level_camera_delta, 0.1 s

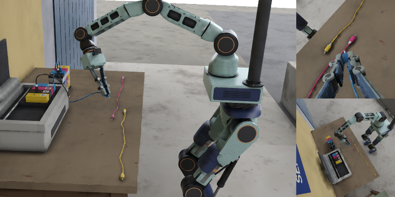R -169 641 1683, 40 80 -45, -67 -8 -74, 11. Base. Camera 737, 2 37 93, 100 -4 0

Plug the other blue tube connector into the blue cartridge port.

R492468498507494514489 B500500500
